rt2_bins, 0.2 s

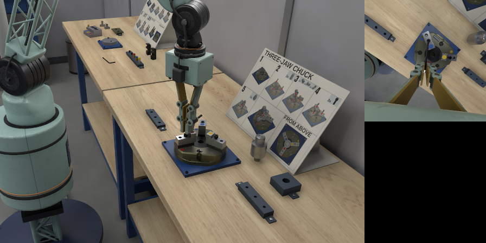R 480 -431 121, 1 0 -100, 50 -86 0, 5. Base. Camera 53 -1352 717, 35 79 -50, 92 -39 3

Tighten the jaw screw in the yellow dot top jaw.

0 128 128 130 129 128 146 255 128 128 128
